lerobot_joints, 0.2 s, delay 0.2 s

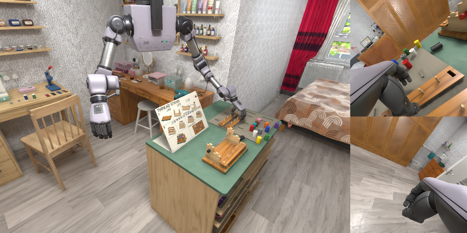R joints 11 25 104 18 -78 14, 530 -409 1057, 0 0 -100, 99 -14 0, 3, tips 15 37 125, 21 56 125, 5 55 125, -12 57 122, -30 57 109. L joints -14 33 71 26 -24 17, 344 566 802, 0 0 -100, -94 -34 0, 52, tips 15 -14 125, 24 -81 126, 5 -81 125, -14 -80 122, -35 -81 109. Torso joints 783. Base. Camera 1220 -452 1510, -77 40 -49, 46 89 2
{"right_j1.pos": 10.8, "right_j2.pos": 25.0, "right_j3.pos": 104.3, "right_j4.pos": 18.3, "right_j5.pos": -77.8, "right_j6.pos": 13.6, "right_grip.pos": 4, "right_thumb_x.pos": 14.9, "right_thumb_y.pos": 37.4, "right_thumb_z.pos": 124.9, "right_index_x.pos": 21.2, "right_index_y.pos": 56.2, "right_index_z.pos": 125.4, "right_middle_x.pos": 5.0, "right_middle_y.pos": 55.4, "right_middle_z.pos": 124.7, "right_ring_x.pos": -11.6, "right_ring_y.pos": 56.6, "right_ring_z.pos": 121.7, "right_little_x.pos": -30.2, "right_little_y.pos": 57.3, "right_little_z.pos": 109.3, "left_j1.pos": -14.0, "left_j2.pos": 33.3, "left_j3.pos": 70.7, "left_j4.pos": 26.2, "left_j5.pos": -23.6, "left_j6.pos": 16.8, "left_grip.pos": 54, "left_thumb_x.pos": 15.2, "left_thumb_y.pos": -13.5, "left_thumb_z.pos": 124.6, "left_index_x.pos": 23.5, "left_index_y.pos": -80.6, "left_index_z.pos": 125.7, "left_middle_x.pos": 5.0, "left_middle_y.pos": -80.9, "left_middle_z.pos": 125.2, "left_ring_x.pos": -13.8, "left_ring_y.pos": -80.5, "left_ring_z.pos": 121.6, "left_little_x.pos": -35.1, "left_little_y.pos": -80.7, "left_little_z.pos": 109.2, "t1.pos": 783.4, "forward.pos": 0.0, "left.pos": 0.0, "turn_left.pos": 0.0}

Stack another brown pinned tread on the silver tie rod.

{"right_j1.pos": 10.8, "right_j2.pos": 25.0, "right_j3.pos": 104.3, "right_j4.pos": 18.3, "right_j5.pos": -77.8, "right_j6.pos": 13.6, "right_grip.pos": 4, "right_thumb_x.pos": 14.3, "right_thumb_y.pos": 38.0, "right_thumb_z.pos": 124.1, "right_index_x.pos": 21.1, "right_index_y.pos": 56.2, "right_index_z.pos": 125.4, "right_middle_x.pos": 5.0, "right_middle_y.pos": 56.0, "right_middle_z.pos": 125.3, "right_ring_x.pos": -11.8, "right_ring_y.pos": 56.5, "right_ring_z.pos": 121.8, "right_little_x.pos": -30.4, "right_little_y.pos": 57.2, "right_little_z.pos": 109.3, "left_j1.pos": -11.4, "left_j2.pos": 31.7, "left_j3.pos": 65.9, "left_j4.pos": 30.2, "left_j5.pos": -22.0, "left_j6.pos": 10.3, "left_grip.pos": 54, "left_thumb_x.pos": 15.3, "left_thumb_y.pos": -13.3, "left_thumb_z.pos": 124.6, "left_index_x.pos": 23.0, "left_index_y.pos": -80.0, "left_index_z.pos": 125.8, "left_middle_x.pos": 5.0, "left_middle_y.pos": -81.0, "left_middle_z.pos": 125.2, "left_ring_x.pos": -13.7, "left_ring_y.pos": -80.6, "left_ring_z.pos": 121.7, "left_little_x.pos": -35.2, "left_little_y.pos": -80.2, "left_little_z.pos": 109.1, "t1.pos": 783.5, "forward.pos": 0.1, "left.pos": -0.1, "turn_left.pos": 0.0}
